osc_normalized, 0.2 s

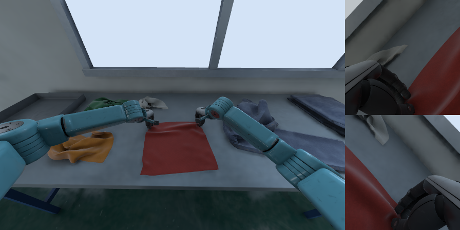R 662 -149 15, 6 1 -100, 98 17 6, 8, tips 15 37 123, 21 59 125, 5 61 125. L 644 122 16, 6 0 -100, -99 9 -6, 10, tips 15 -36 124, 21 -61 125, 4 -61 125. Base. Head 0 40. Camera 198 0 466, 77 0 -64, 0 -100 0

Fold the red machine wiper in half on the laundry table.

[-0.008, -0.001, 0.003, 0.000, 0.000, 0.000, 1.00, 0.013, 0.103, -0.041, -0.006, -0.065, -0.026, 0.000, -0.034, -0.014, -0.006, 0.000, -0.004, 0.000, 0.000, 0.000, 0.96, 0.006, -0.055, -0.017, 0.000, 0.032, -0.006, 0.000, 0.019, -0.006, 0.000, 0.000, 0.000, 0.000, 0.000]
